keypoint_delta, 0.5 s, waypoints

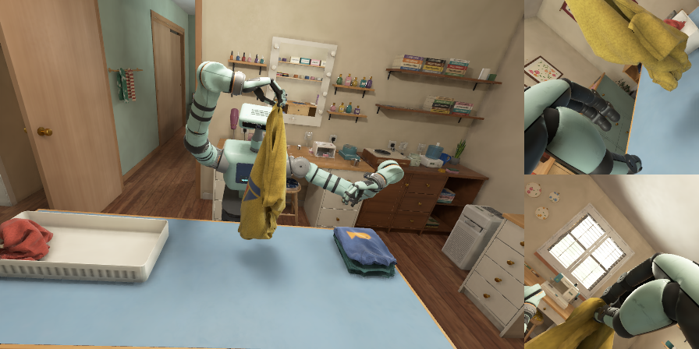R 56 92 741, 70 71 5, 71 -70 6, 0, tips 15 36 103, 18 47 106, 4 42 103. L 383 423 774, -38 91 -19, 81 43 40, 39, tips 13 -14 105, 18 -66 105, 3 -65 105. Base. Camera 1514, 5 41 91, 99 -11 0

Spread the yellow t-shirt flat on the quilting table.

R496500500501501501501501501t504535477i498472484m500490494 L499500499500500501500500501t500500500m500500500 B500500500
